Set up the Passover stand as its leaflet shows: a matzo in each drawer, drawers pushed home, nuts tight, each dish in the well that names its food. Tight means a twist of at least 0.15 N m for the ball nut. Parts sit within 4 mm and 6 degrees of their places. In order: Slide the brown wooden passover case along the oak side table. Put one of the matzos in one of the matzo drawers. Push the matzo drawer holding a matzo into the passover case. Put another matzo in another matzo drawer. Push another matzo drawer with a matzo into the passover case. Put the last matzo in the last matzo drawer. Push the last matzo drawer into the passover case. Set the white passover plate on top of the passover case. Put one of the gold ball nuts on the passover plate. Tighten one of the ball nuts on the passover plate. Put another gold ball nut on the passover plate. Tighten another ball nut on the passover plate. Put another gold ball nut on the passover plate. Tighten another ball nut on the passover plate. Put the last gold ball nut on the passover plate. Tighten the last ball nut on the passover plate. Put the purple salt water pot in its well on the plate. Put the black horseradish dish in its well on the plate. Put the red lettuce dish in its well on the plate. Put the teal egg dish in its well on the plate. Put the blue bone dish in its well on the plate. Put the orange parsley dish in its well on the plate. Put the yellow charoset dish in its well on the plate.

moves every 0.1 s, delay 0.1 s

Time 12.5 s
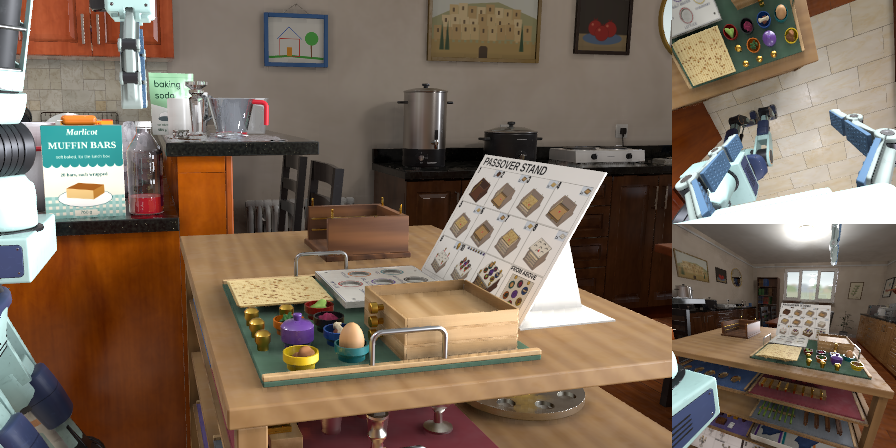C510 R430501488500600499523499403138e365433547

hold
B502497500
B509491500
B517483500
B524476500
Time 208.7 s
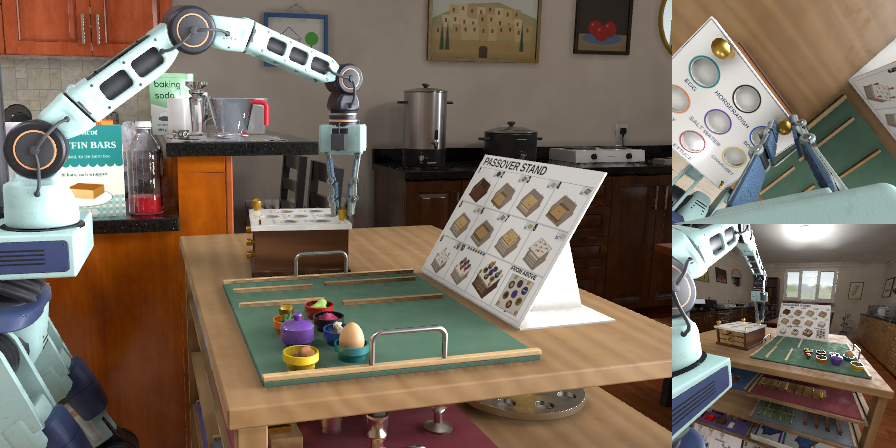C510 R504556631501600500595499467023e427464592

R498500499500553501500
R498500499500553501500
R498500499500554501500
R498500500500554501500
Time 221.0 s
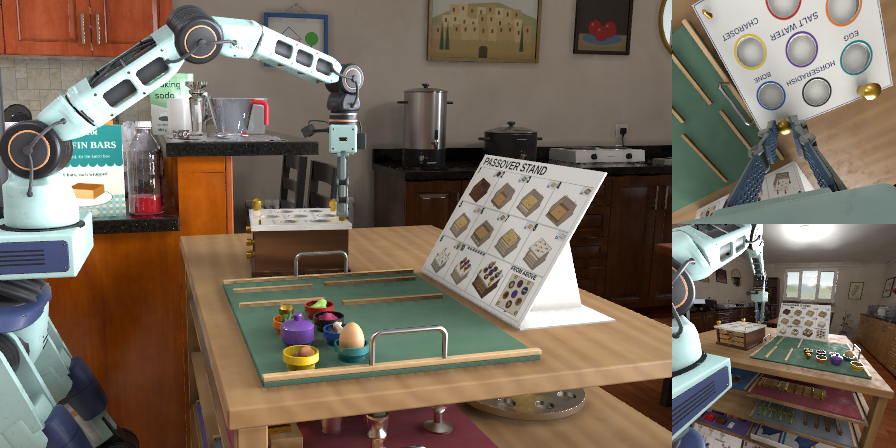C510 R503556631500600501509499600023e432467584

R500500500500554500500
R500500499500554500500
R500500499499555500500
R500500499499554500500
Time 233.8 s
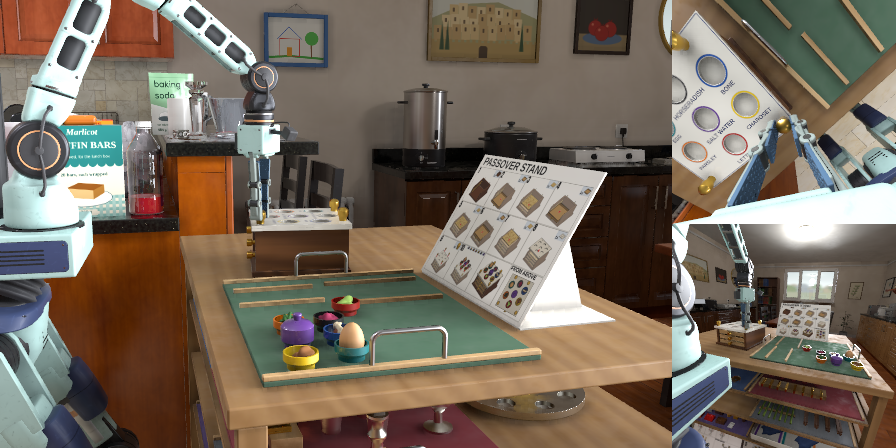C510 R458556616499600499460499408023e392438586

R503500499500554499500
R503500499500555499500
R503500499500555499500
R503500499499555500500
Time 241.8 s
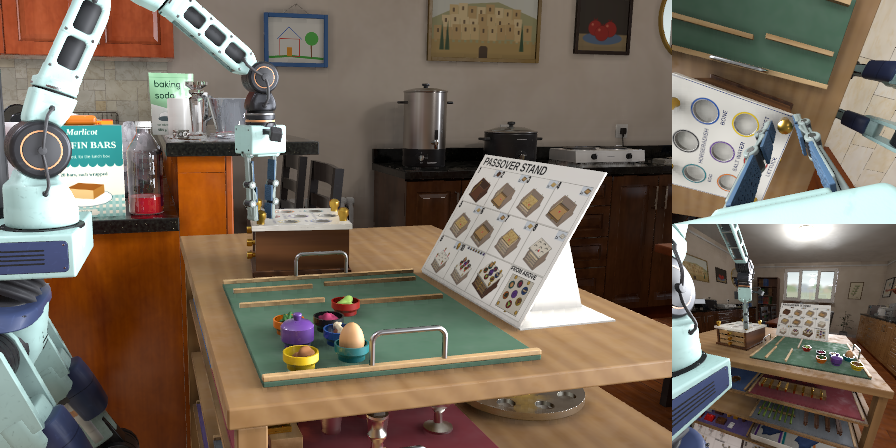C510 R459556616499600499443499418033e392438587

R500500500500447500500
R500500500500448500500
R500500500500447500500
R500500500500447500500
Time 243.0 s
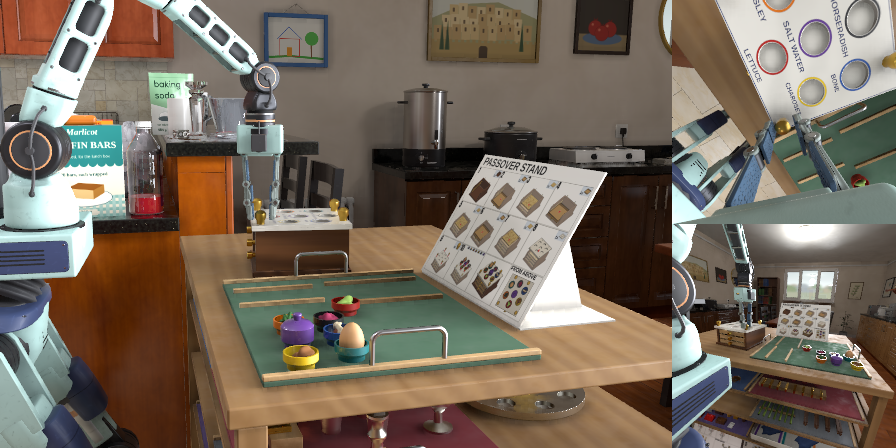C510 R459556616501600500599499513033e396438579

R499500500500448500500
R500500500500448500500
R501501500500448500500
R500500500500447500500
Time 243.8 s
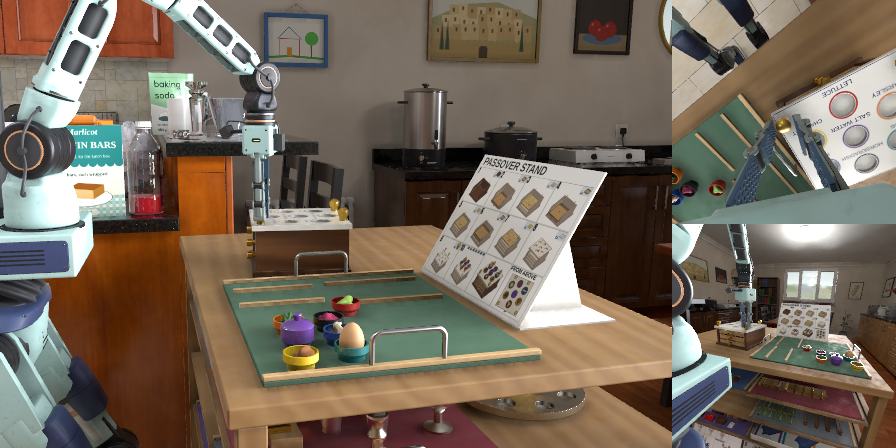C510 R459556616500600501507499600033e399439572

R500500500500500500500
hold
R500500500500500500467
hold
hold
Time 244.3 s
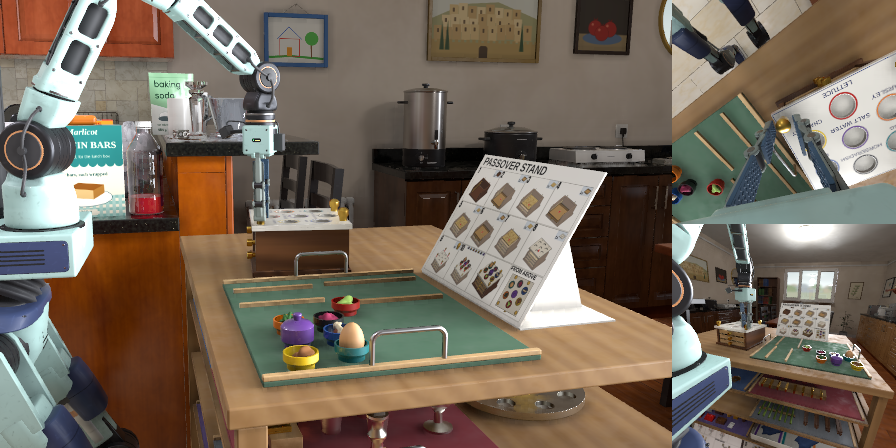C510 R459556616500600501507499600029e399439572

hold
R500500501500504500500
R500500501500522500500
R500500501500542500500
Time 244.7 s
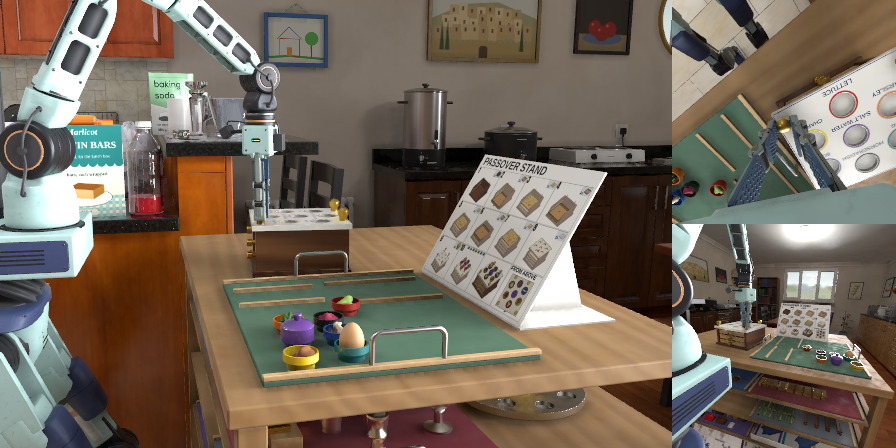C510 R459556616500600501513499599023e399439573

R500500501500551500500
R500500501500553500500
R500500502500553500500
R500500502500554500500
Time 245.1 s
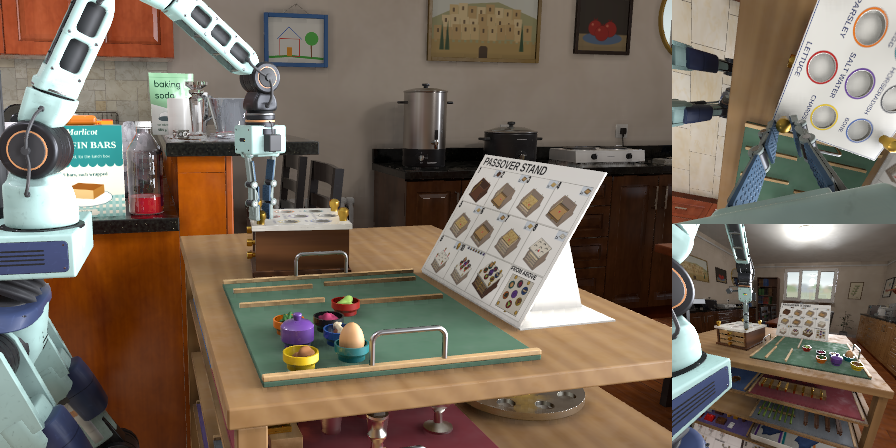C510 R459556616501600500583499555023e397438576

R500500502500554500500
R501500502500553500500
R501499502500554500500
R501499503500553500500
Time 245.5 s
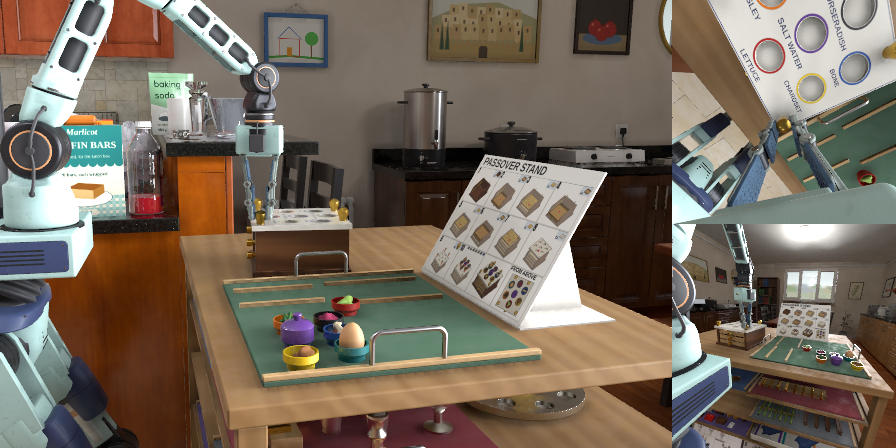C510 R459556616500600499598500478023e395438580

R502499502500553499500
R502499502500553499500
R502499502500553499500
R502499502500554499500
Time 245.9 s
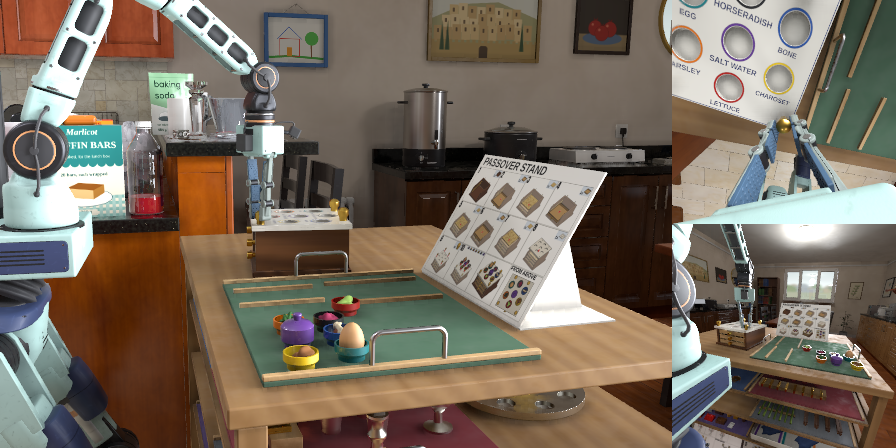C510 R458556616499600499552499415023e394438583

R502499502500553499500
R502499502500553499500
R503499501500553499500
R503499501500553499500
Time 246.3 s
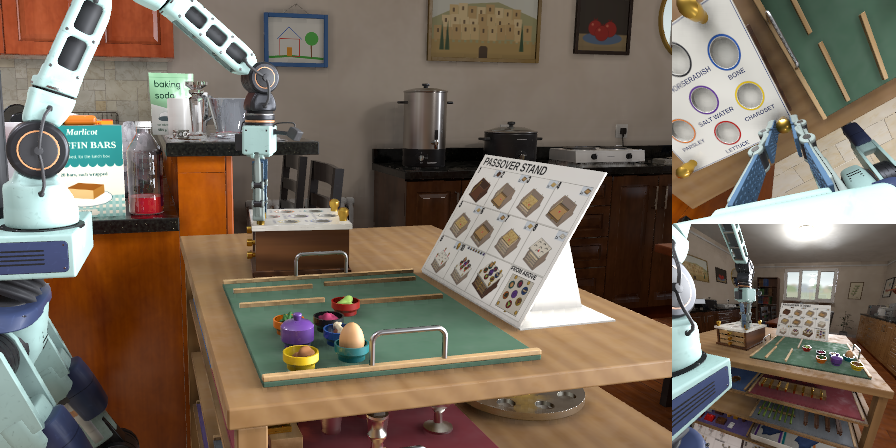C510 R458556616499600499476499403023e393438585

R503499500500554499500
R503499500499554499500
R503499500499553499500
R502499500499554499500
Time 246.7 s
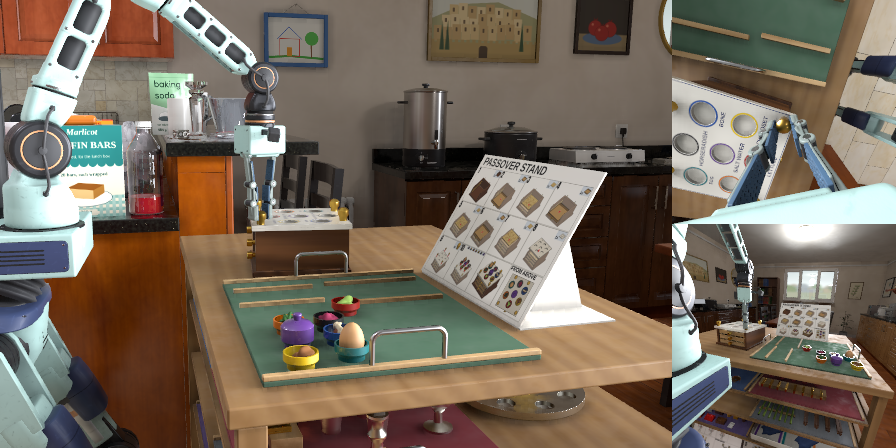C510 R458556616498600500419498442023e392438587

R502499500500553499500
R502499500500554500500
R502499499500554500500
R501499499499549500500
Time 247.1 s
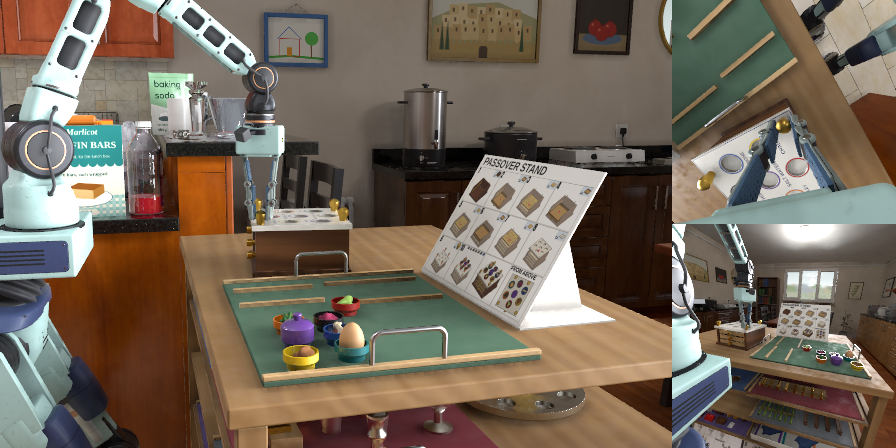C510 R459556617498600501402498518023e390438590

R501498499499530500500
R501498499500508500515
R501499500500479499510
R500499500500456500500
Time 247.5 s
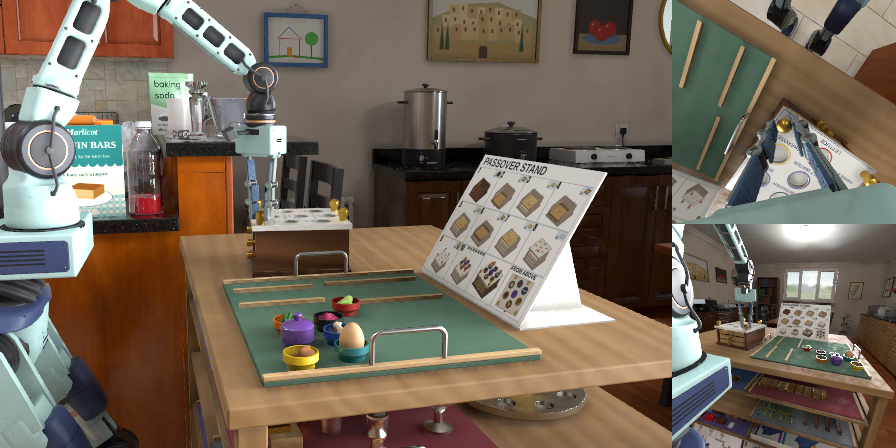C510 R459556616499600501412499548031e390438592

R499500500500447500500
R500500500500445500500
R500500500500445500500
R500500500500445500500
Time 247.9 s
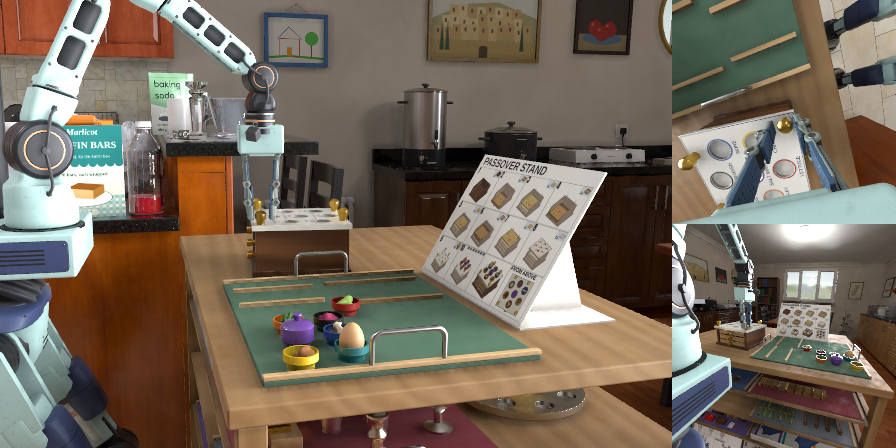C510 R459556616499600500404499471033e391438589

R500500500500445500500
R500500500500446500500
R500500500500445500500
R500500500500446500500
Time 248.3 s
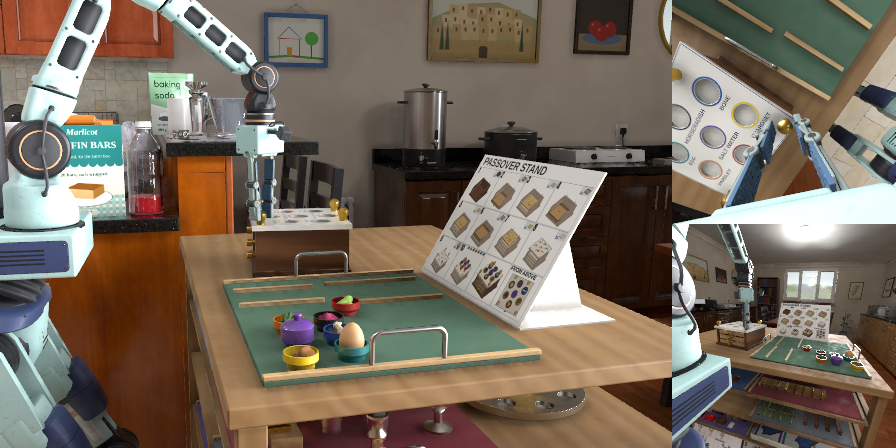C510 R459556616500600499466499406033e392438586

R500500500500446500500
R500500500500446501500
R500500500500445501500
R500500500500446500500
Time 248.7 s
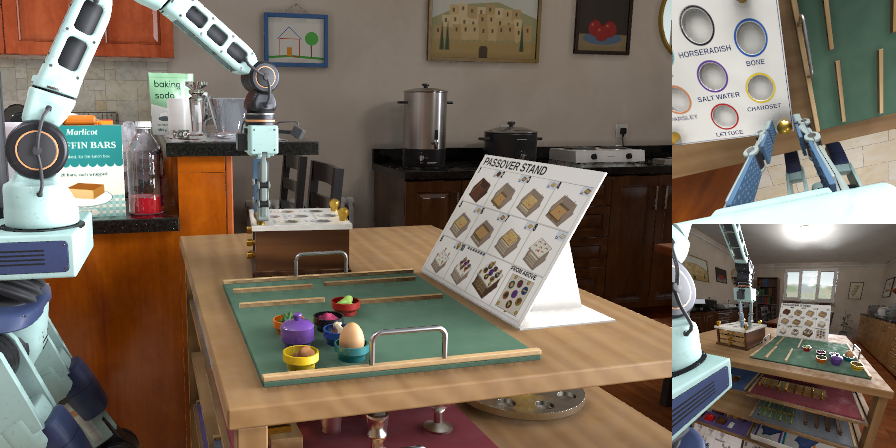C510 R459556616500600499537499407033e393438584

R500500499500445500500
R500500500500444500500
R500500500501445500500
R500500500500446500500
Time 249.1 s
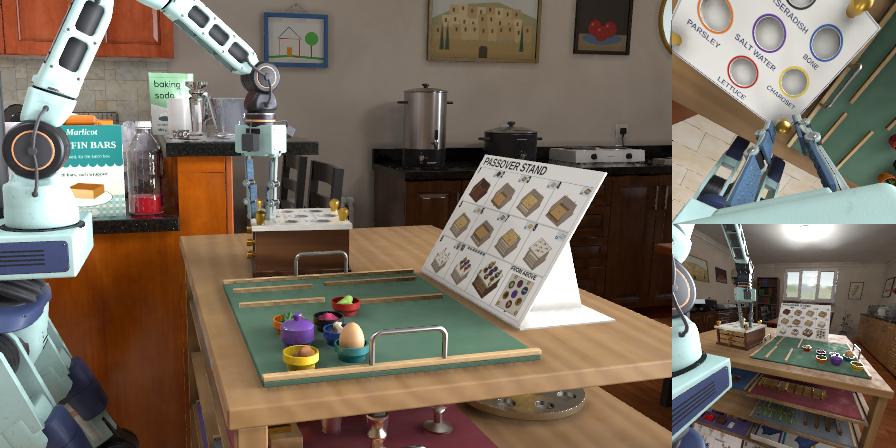C510 R459556616501600499594499465033e395438581

R500500500500446500500
R500500500500446500500
R500500500500445500500
R500501500500445500500
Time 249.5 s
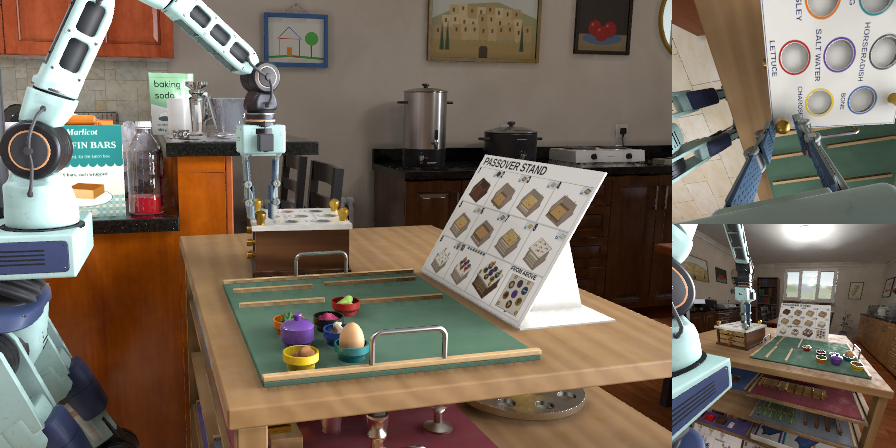C510 R459556616501600500589499545033e396438578

R500501500500446500500
R500500499500446500500
R500499499500445500500
R500500500500449500500
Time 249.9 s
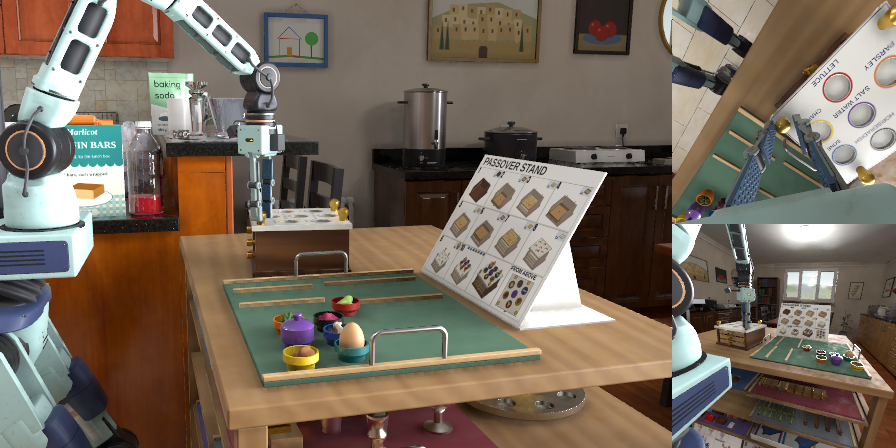C510 R459556616500600501528499596033e398439574

R500500500500468500500
R500500500500489500500
hold
hold
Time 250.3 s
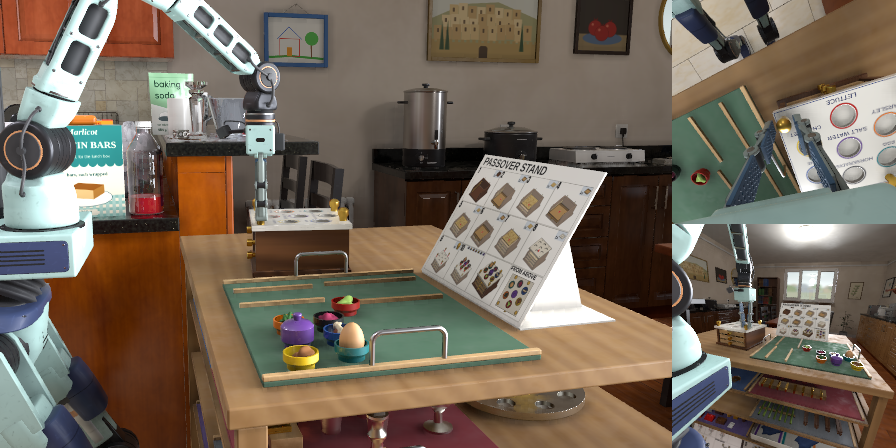C510 R459556616500600501489499599033e399439572

R500500500501500500467
hold
hold
hold
R500500500500504500500
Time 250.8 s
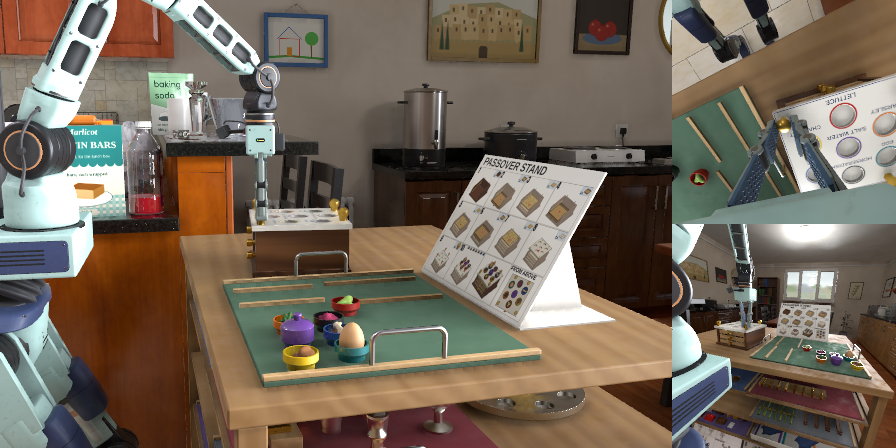C510 R459556616500600501489499599024e399439571

R500500500500523500500
R500500500500543501500
R500500501500552501500
R500500501499554500500
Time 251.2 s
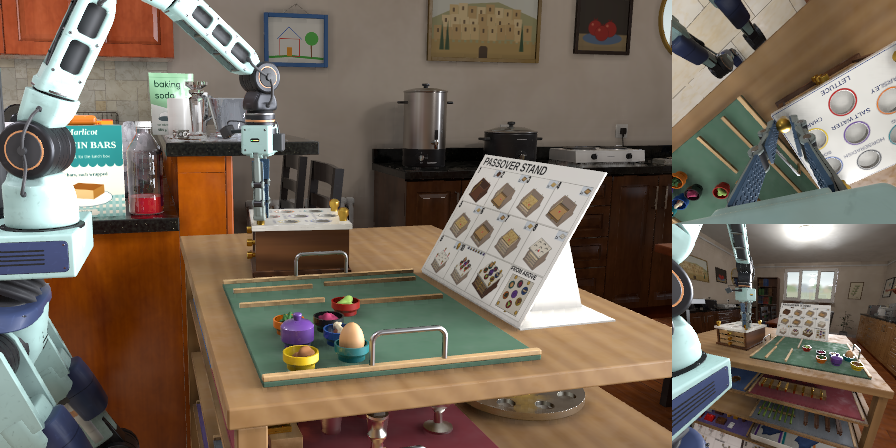C510 R459556616500600501532499595023e398439574

R500500501499554500500
R500500502500554500500
R500500502500555500500
R500500502500554500500
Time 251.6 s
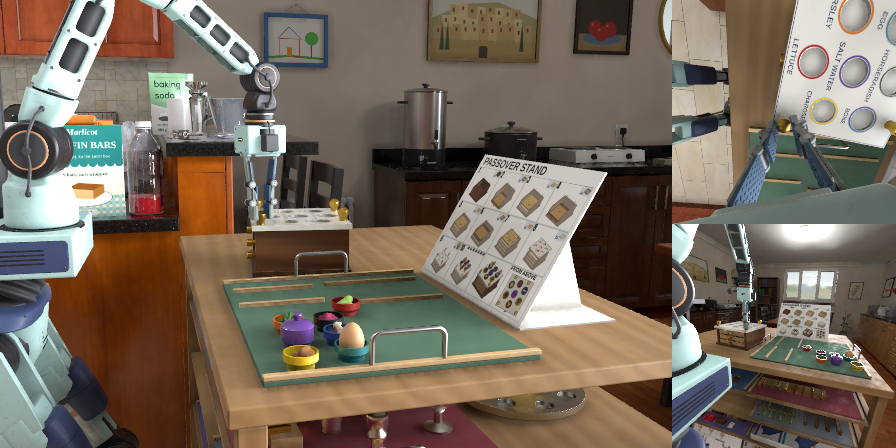C510 R459556616501600501587499550023e397438577

R501500502500554500500
R501499502500554500500
R502499502500554500500
R502499502500554500500
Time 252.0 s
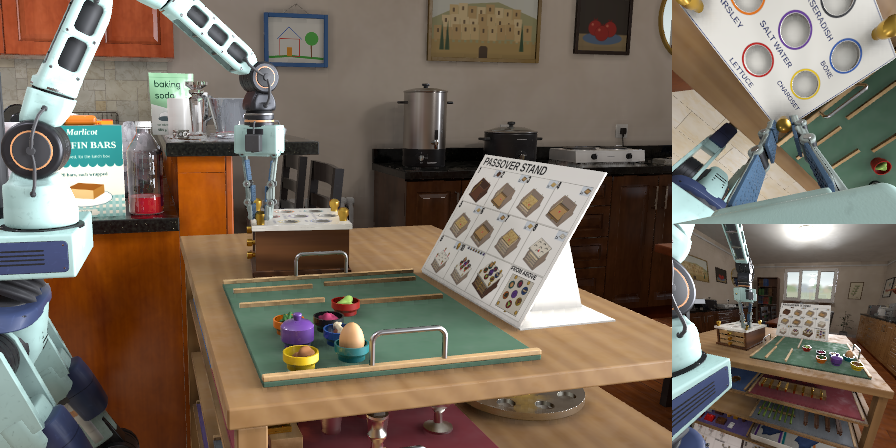C510 R459556616501600499596499471023e395438580

R502499502500554500500
R503499502500555499500
R503499502500555499500
R503499501500554499500
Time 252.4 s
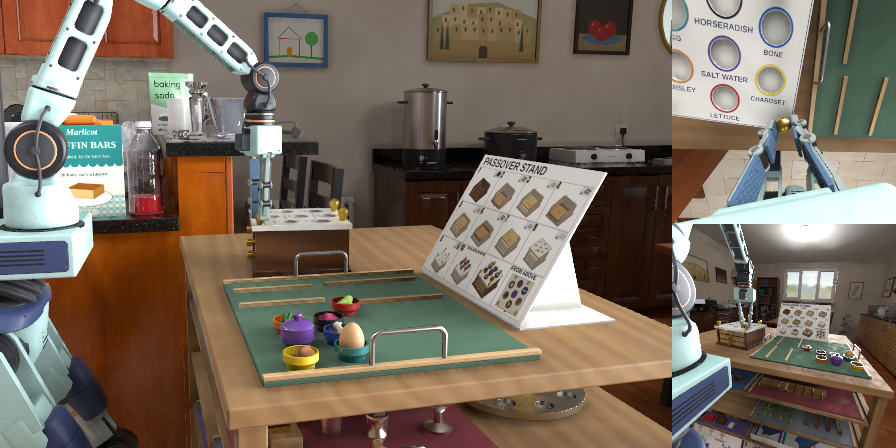C510 R458556616499600499544499410023e394438583

R503499501500554499500
R503499500500554499500
R503499500500554499500
R502499500500553499500
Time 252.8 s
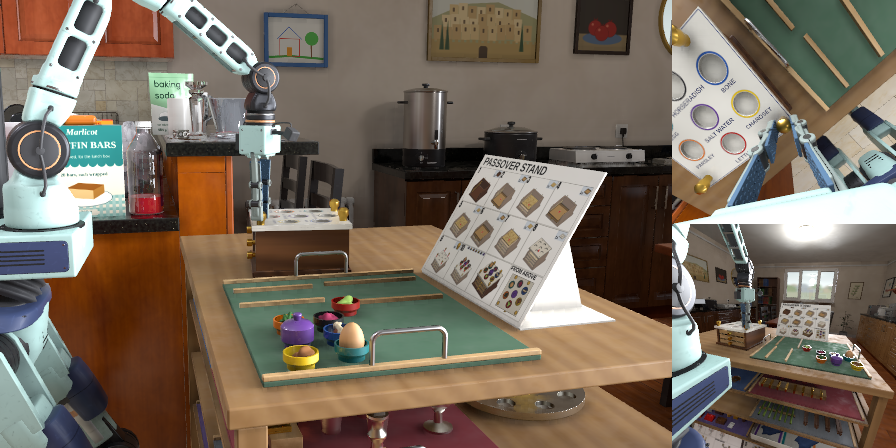C510 R458556616498600499464498407023e393438586

R502498500500549499500
R501498500500544499500
R500498502500540499500
R500498503500539500500
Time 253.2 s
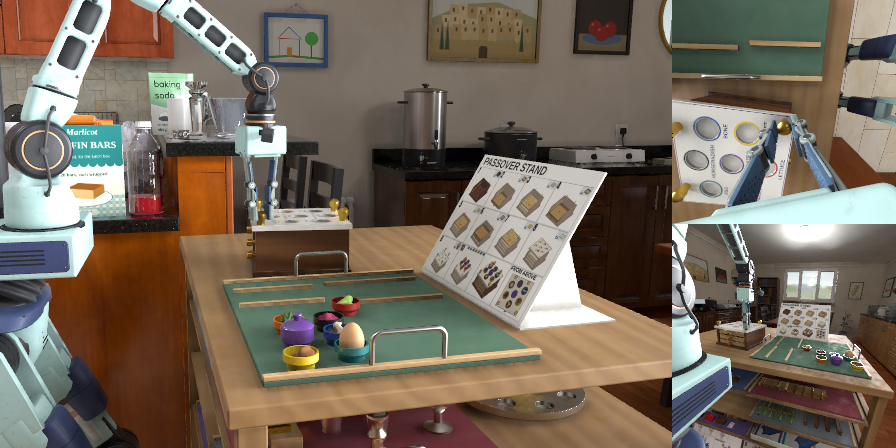C510 R459556616499600500411499454023e391438588

R501498501500540500500
R502498500500537499500
R501498499500523499500
hold
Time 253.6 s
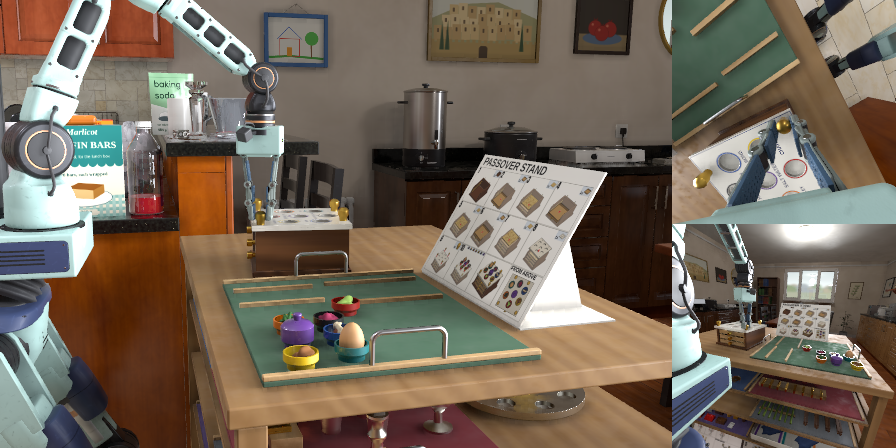C510 R459556616499600500400499510024e390438591

R501498501500502500500
hold
R502498501500501500515
R502498501500500500513
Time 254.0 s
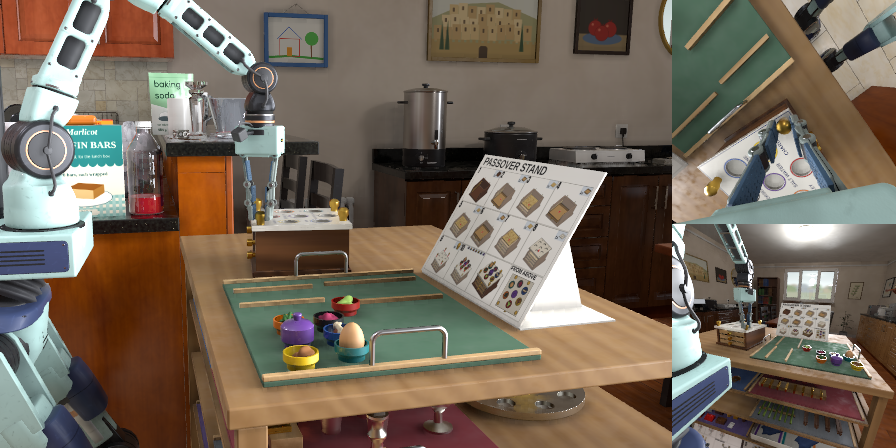C510 R459556616499600500401499517023e390438591

hold
hold
hold
hold
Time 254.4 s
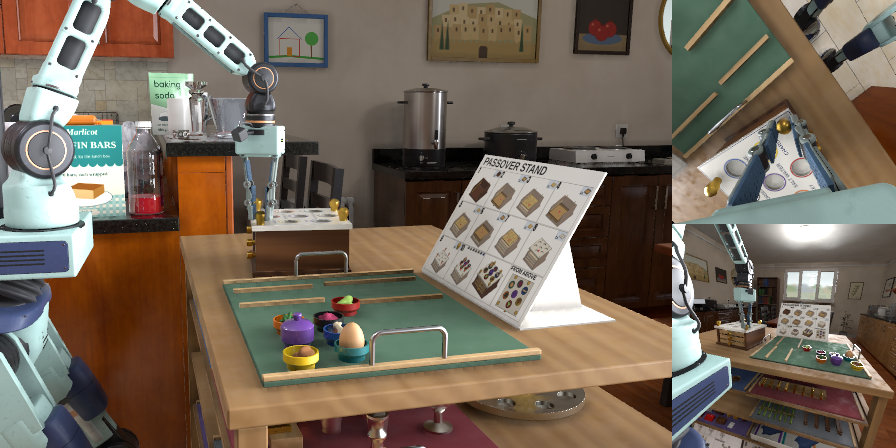C510 R459556616499600500401499517030e390438591

R499500499500500500500
hold
R499499499
R500489498500498500500
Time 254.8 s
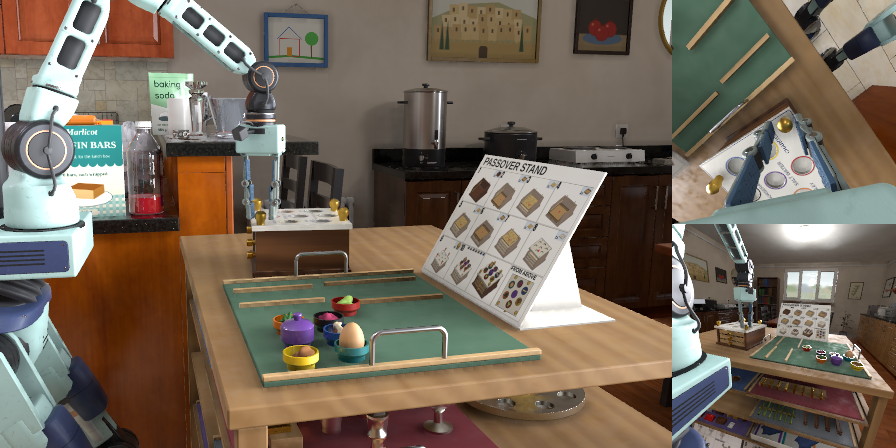C510 R459556616499600500401499517036e390438591

R502481493500494500503
R507486474500481500500
R510498454500468500506
R511505444501461500500
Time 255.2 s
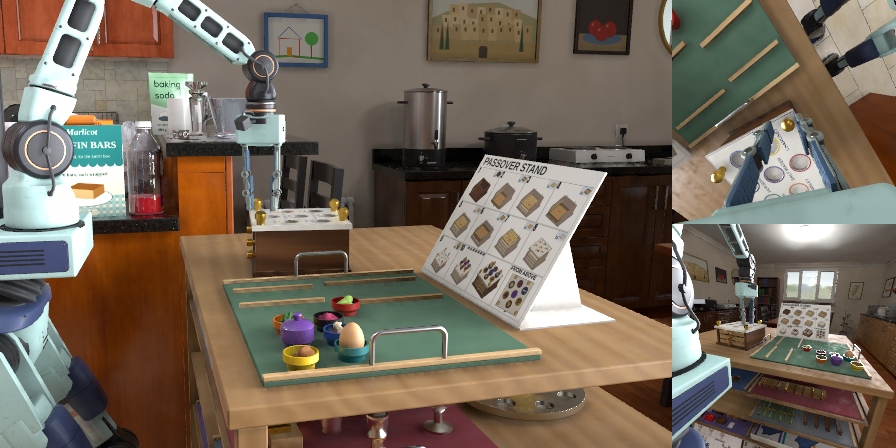C510 R460550611499600500400499504039e388437587

R511506442500459500503
R511507443499459500500
R512508442499458500503
R513509442500458500500
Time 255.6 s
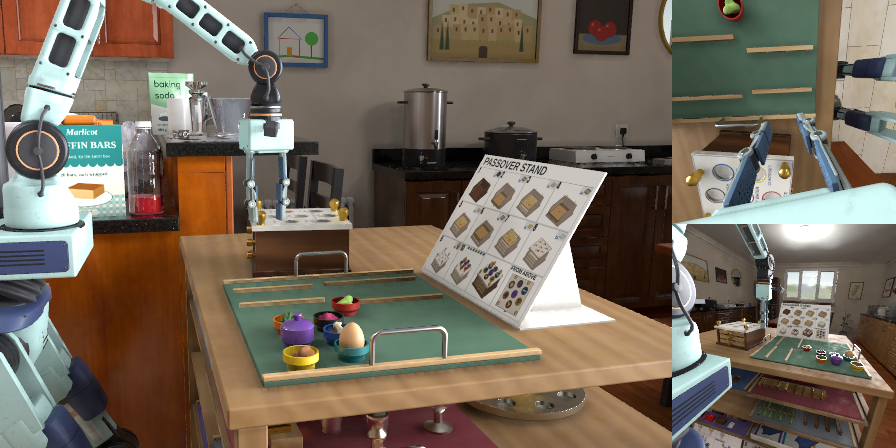C510 R465553587499600500415499447045e391436580

R513508443500458500504
R512507445499459500500
R511506443499459499503
R511507442499458499500
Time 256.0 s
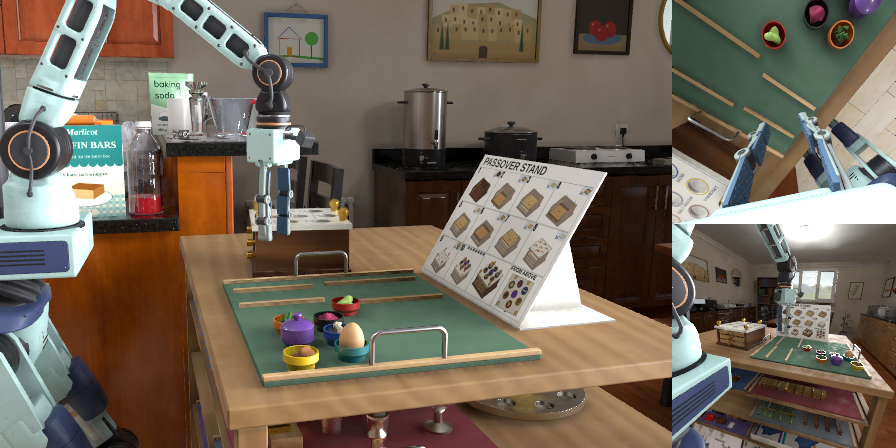C510 R472556559499600500470499405054e400440569

R511507442499458500503
R512507443499459500500
R513507444500459500503
R513508444500460499500
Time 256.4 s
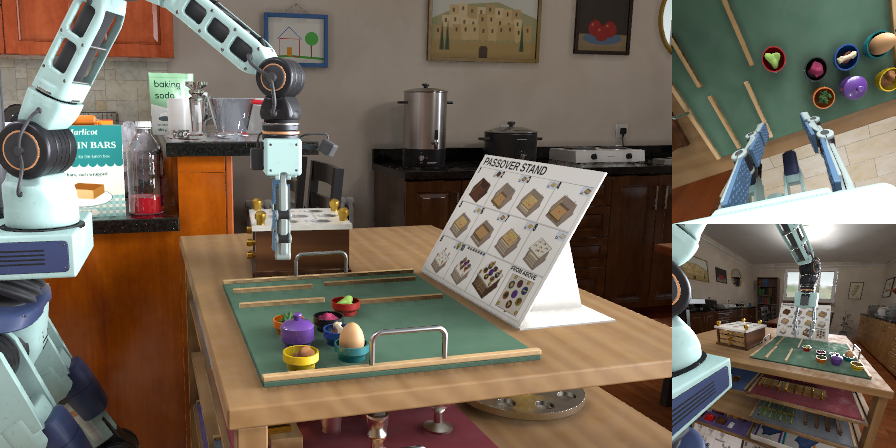C510 R476559536499600499524499403058e406443560

R512508443500462499500
R511509443499467499500
R510511447499473499500
R508510460499481499500
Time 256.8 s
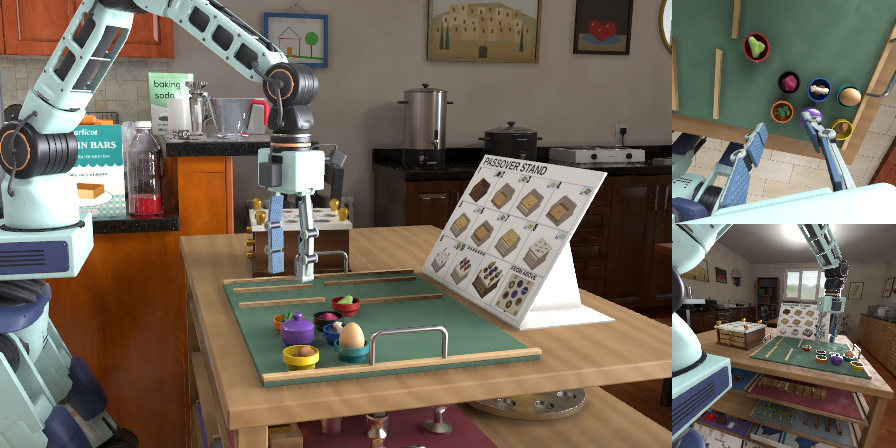C510 R483563509500600500575500434061e414454541

R505507473500489499504
R503503487499494499500
hold
R500500501499500500497
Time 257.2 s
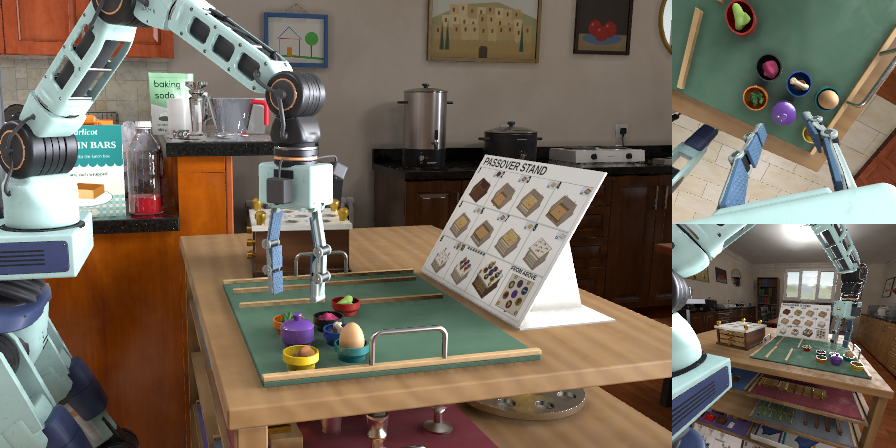C510 R485566498501600500585499447065e416457537

hold
hold
hold
hold
R501509501
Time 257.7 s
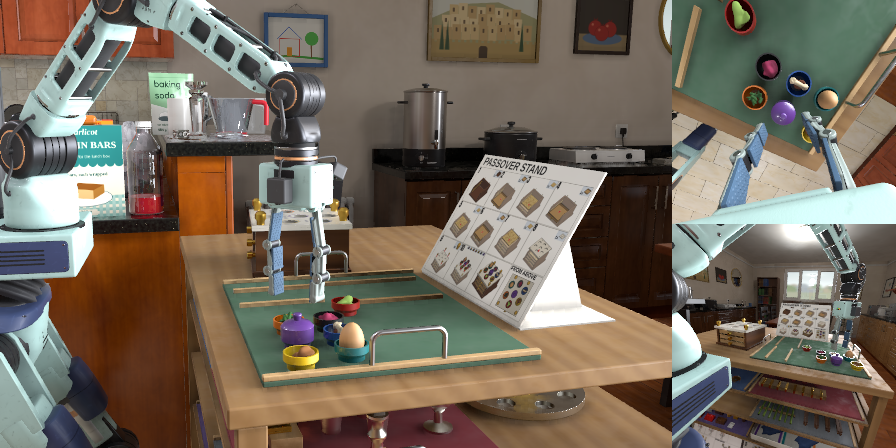C510 R485566499501600499585499447062e416457537

R501518502
R501528502
R501532501
R500528501
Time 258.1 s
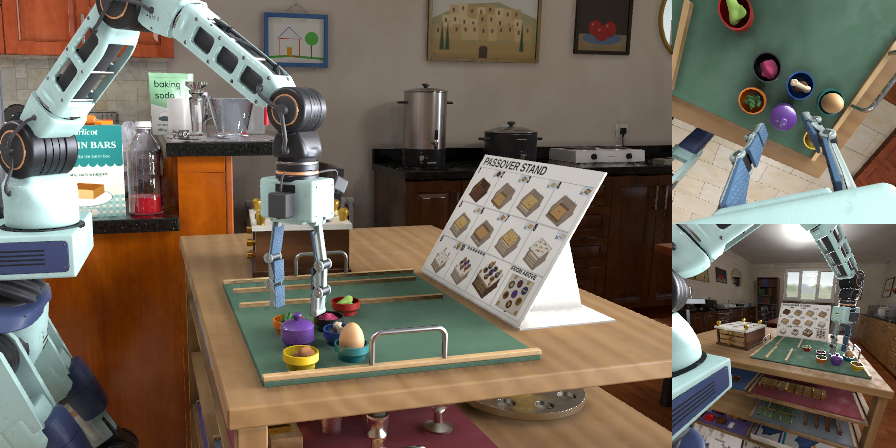C510 R485573499500600499585499447062e418460536

R500520500
R500510500
hold
hold
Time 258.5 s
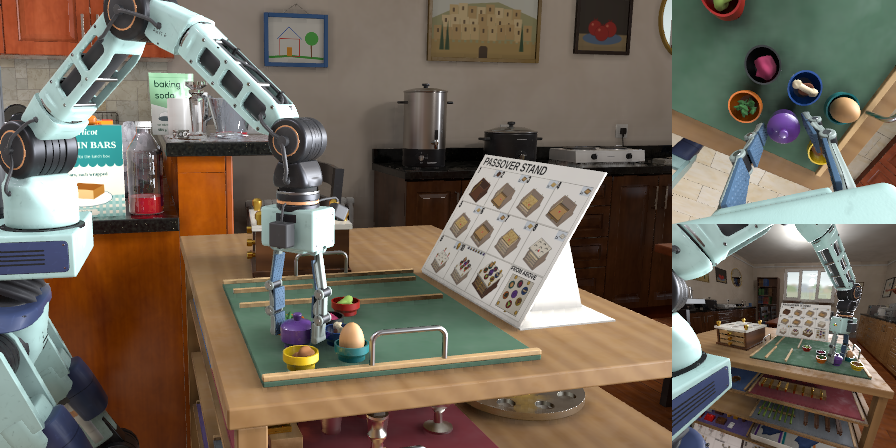C510 R485582499500600499585499447062e421464534

R500500500500500500478
hold
hold
hold
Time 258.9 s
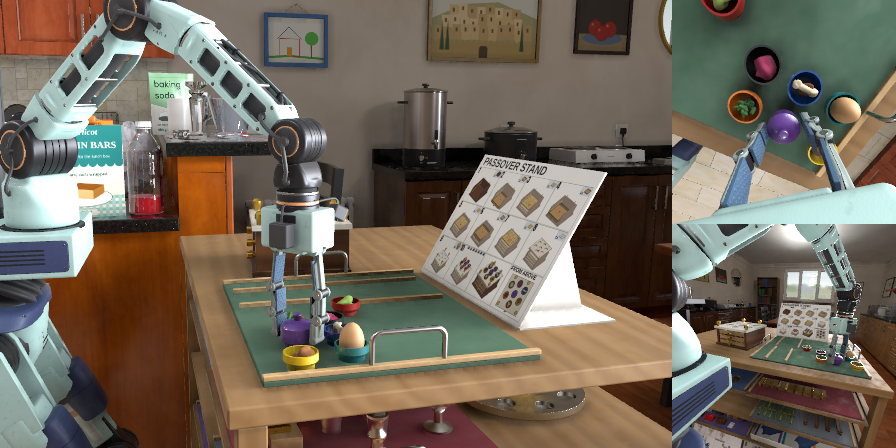C510 R485582499500600499585499447050e421464534

hold
hold
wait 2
R499489501
R498477505
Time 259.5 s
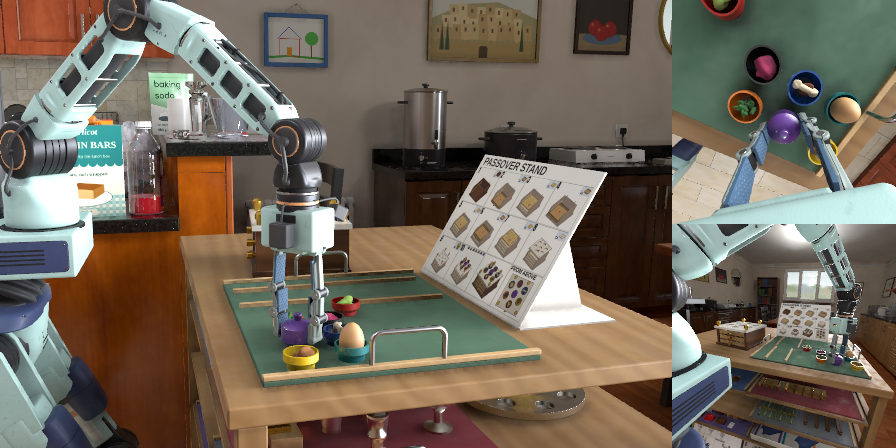C510 R485582499500600499585499447050e421464535

R498465516
R498460527500501500500
R498458532
R498459534501501501500
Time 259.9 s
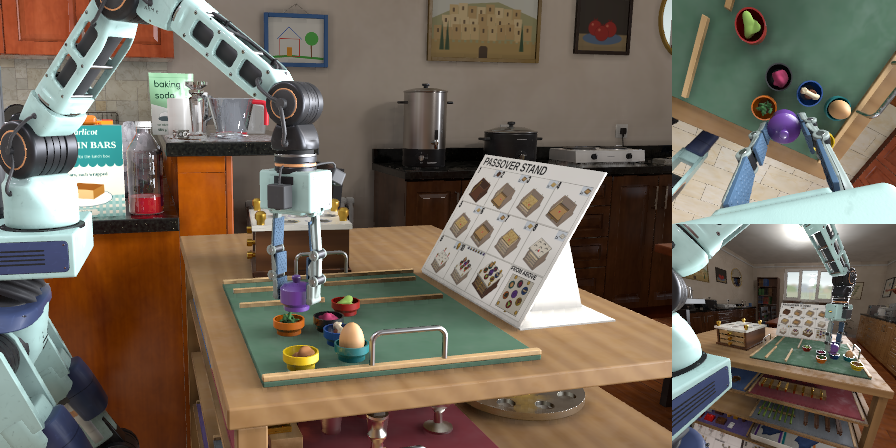C510 R484567508501600499584498446050e416456540

R499463537501501501500
R499469542
R499477547
R498484551501501500500
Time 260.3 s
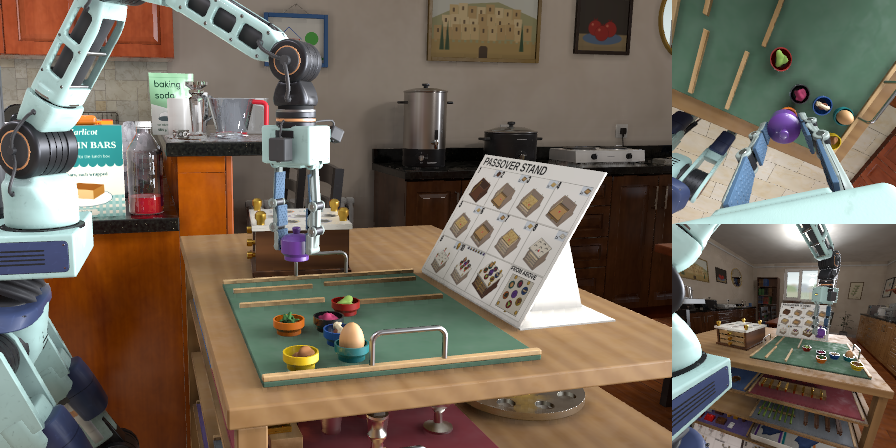C510 R483551527501600499584499445050e407445552

R498492552
R498497553500501500500
R499500554500501501500
R499500554501501501500
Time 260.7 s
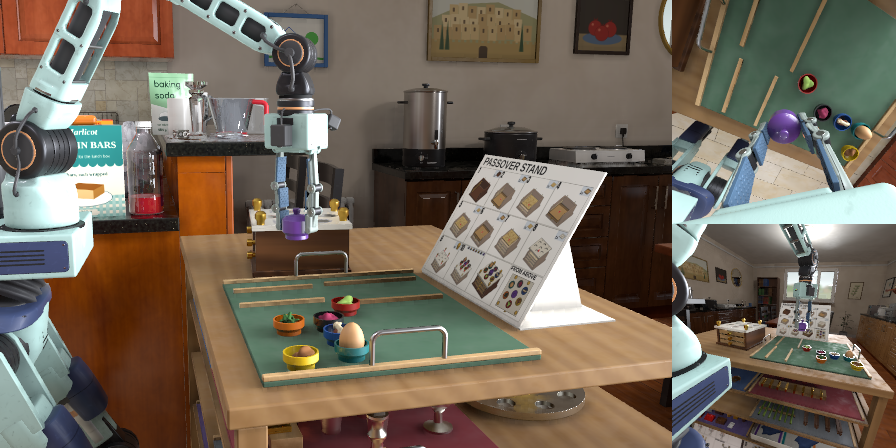C510 R482549550501600499583499444050e403442561

R500500552501501500500
R499499553501501500500
R499499554500501500500
R498500555500501500500
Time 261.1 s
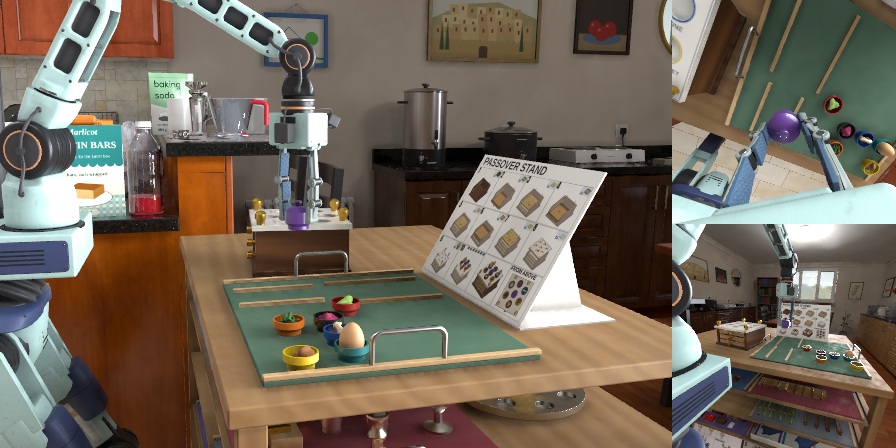C510 R482549571501600499582499442050e403441566

R498501554
R498501554501501500500
R498501553
R498501553501501500500
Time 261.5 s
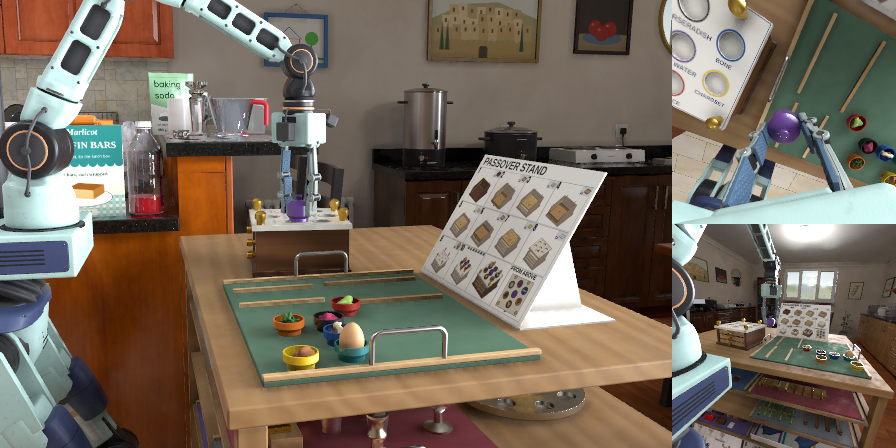C510 R481549594501600499581499441050e404441574

R498501552
R498502553
R498503554
R498504553
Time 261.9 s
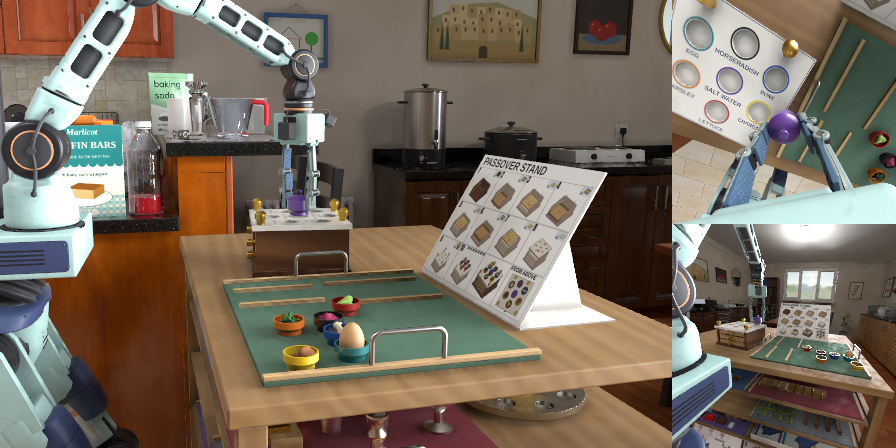C510 R479550618500600499580499441050e407444582

R499504552500501500500
R499504550
R498503541
R498501527
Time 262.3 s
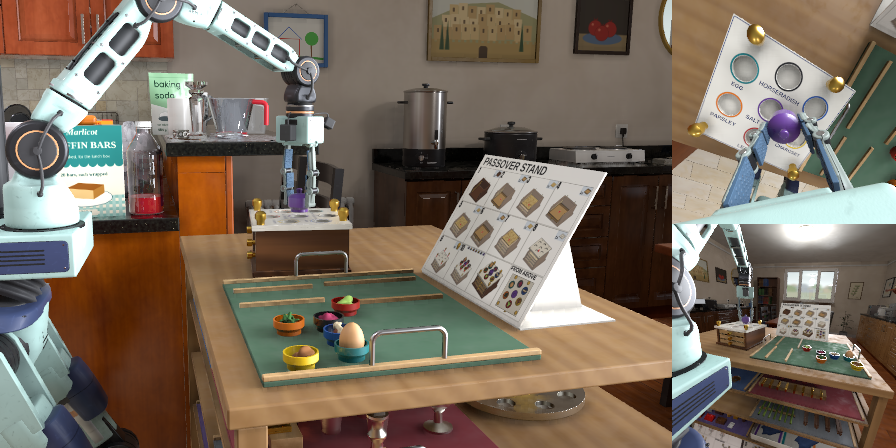C510 R479552640500600499580499440050e411450592

R499500514
hold
hold
hold
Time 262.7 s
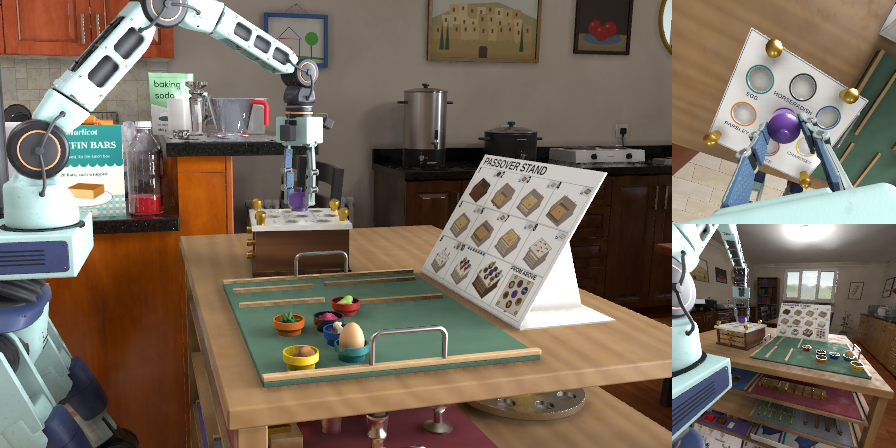C510 R478552645500600499580499440050e412452596

hold
hold
R499505500
R499510500
R500512500
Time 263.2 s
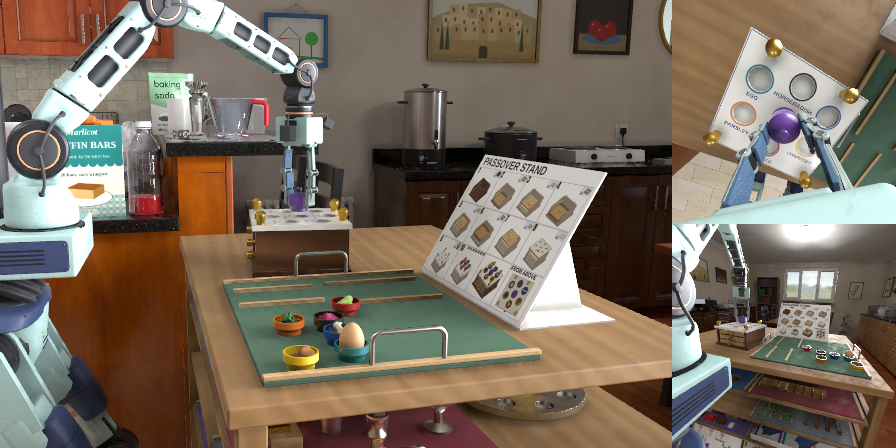C510 R478553645500600499580499440050e412452596

R500510499
hold
R500502500
hold
